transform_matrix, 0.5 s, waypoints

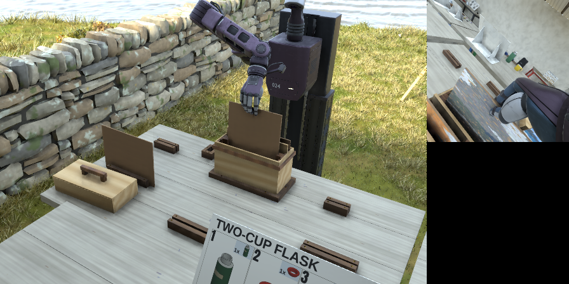R 441 30 282, 9 6 -99, 98 17 10, 0, tips 13 34 104, 18 45 106, 3 43 105, -10 41 102, -22 38 91. Base. Camera 1618 580 893, -75 -45 -49, -52 85 1
matrix: -0.173 0.981 0.088 0.441 0.984 0.167 0.063 0.030 0.047 0.097 -0.994 0.282; gripper: 0.000; thumb: 0.013 0.034 0.104; index: 0.018 0.045 0.106; middle: 0.003 0.043 0.105; ring: -0.010 0.041 0.102; little: -0.022 0.038 0.091
base: 0.000 0.000 0.000

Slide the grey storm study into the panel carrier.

matrix: -0.165 0.981 0.099 0.441 0.985 0.159 0.061 0.030 0.044 0.108 -0.993 0.232; thumb: 0.014 0.073 0.077; index: 0.014 0.014 0.087; middle: 0.004 0.037 0.101; ring: -0.010 0.038 0.101; little: -0.020 0.036 0.089
